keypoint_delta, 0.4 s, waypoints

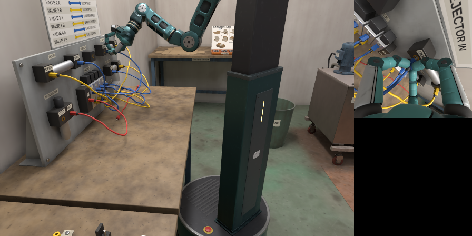R -333 188 1204, -79 60 12, -16 -40 90, 9, tips 0 -16 137, 6 3 133, -13 8 136. Base. Camera 1290, -1 42 91, 100 2 0

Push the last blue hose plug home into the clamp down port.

R493500501497494509500501493t500509494i496498496m509491492 B500500500
